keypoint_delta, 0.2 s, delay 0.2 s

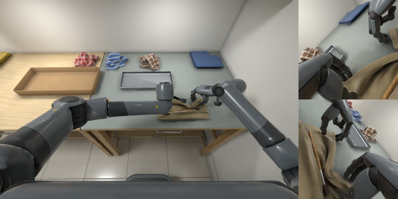R 283 608 427, 0 100 0, -67 0 75, 33, tips 16 22 124, 26 72 125, 6 71 125, -13 40 67. L 109 608 435, 0 100 0, -26 0 -97, 36, tips 17 -21 124, 26 -73 125, 6 -73 124, -13 -40 66. Base. Head 0 54. Camera 629, 0 81 58, 100 0 0

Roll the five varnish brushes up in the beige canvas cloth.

R499507500497500503503500496t500501500i500499500m500500500r500501500 L499506500499500496502500505t500500500i500500500m500500500r500500500 B500500500
